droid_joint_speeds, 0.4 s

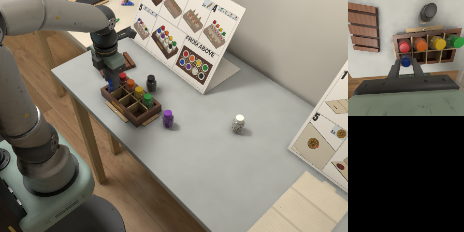R joints -41 -9 -26 133 -5 56 18, 335 64 870, 0 0 -100, -1 -100 0, 33. Torso joints 335. Base. Camera -57 -635 1624, 44 47 -76, 73 -68 1

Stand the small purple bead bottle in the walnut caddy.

[0.01, -0.07, 0.01, -0.09, -0.02, 0.16, 0.00, 0.67, 0.000, 0.000, 0.000, 0.000]
